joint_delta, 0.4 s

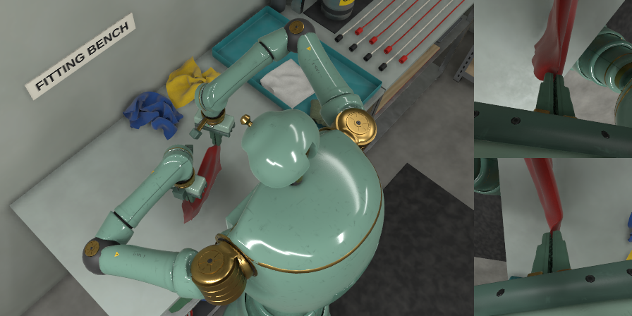R joints 105 31 -112 111 120 -84 -8, 437 -114 1017, -7 1 -100, 94 33 -6, 2. L joints 72 30 -78 125 118 -122 63, 363 77 1014, -6 -6 -100, -94 -34 7, 3. Torso joints 401. Base. Camera -143 450 2330, 33 -37 -87, -74 -67 1

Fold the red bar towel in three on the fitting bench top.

R526520463643471544699502 L479514508542536479430502 T501 B500500500
